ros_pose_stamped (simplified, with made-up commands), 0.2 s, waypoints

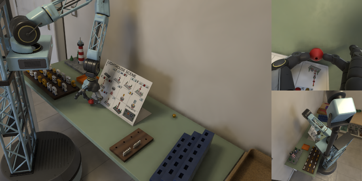R 406 -28 32, -3 3 -100, -76 65 4, 37, tips 0 -33 158, 30 109 169, 0 28 160, -30 113 167. Base. Camera 331 -1312 951, 24 81 -54, 97 -24 8
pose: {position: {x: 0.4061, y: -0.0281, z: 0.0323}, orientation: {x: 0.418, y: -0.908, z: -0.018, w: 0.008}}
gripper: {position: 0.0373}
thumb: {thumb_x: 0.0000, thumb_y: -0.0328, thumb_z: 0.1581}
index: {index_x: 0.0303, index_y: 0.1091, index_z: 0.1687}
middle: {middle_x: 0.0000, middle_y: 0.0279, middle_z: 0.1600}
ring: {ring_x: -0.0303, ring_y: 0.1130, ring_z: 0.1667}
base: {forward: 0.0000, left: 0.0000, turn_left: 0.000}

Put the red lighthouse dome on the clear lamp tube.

pose: {position: {x: 0.4019, y: 0.0147, z: 0.0711}, orientation: {x: 0.419, y: -0.908, z: -0.019, w: 0.009}}
gripper: {position: 0.0222}
thumb: {thumb_x: 0.0000, thumb_y: -0.0288, thumb_z: 0.1570}
index: {index_x: 0.0303, index_y: 0.1014, index_z: 0.1735}
middle: {middle_x: 0.0000, middle_y: 0.0215, middle_z: 0.1579}
ring: {ring_x: -0.0303, ring_y: 0.1068, ring_z: 0.1702}
base: {forward: 0.0000, left: 0.0001, turn_left: 0.000}
